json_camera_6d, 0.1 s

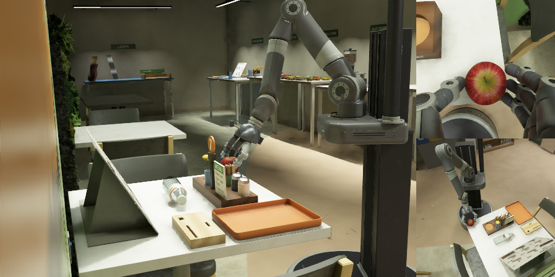R 100 99 1826, -50 86 5, -21 -17 96, 71, tips 0 -48 176, 30 42 178, 0 46 178, -30 42 178. Base. Camera 1214, -3 -98 -18
{"arm": {"position": [0.100, 0.099, 1.826], "rotation": [-0.839, -0.476, -0.265, -0.206, -0.172, 0.963], "gripper": 0.071, "thumb": [0.000, -0.048, 0.176], "index": [0.030, 0.042, 0.178], "middle": [0.000, 0.046, 0.178], "ring": [-0.030, 0.042, 0.178]}, "base": [0.000, 0.000, 0.000]}

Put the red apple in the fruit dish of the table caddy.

{"arm": {"position": [0.100, 0.099, 1.826], "rotation": [-0.838, -0.477, -0.265, -0.206, -0.173, 0.963], "gripper": 0.054, "thumb": [0.000, -0.035, 0.174], "index": [0.030, 0.037, 0.177], "middle": [0.000, 0.038, 0.177], "ring": [-0.030, 0.036, 0.177]}, "base": [0.000, 0.000, 0.000]}
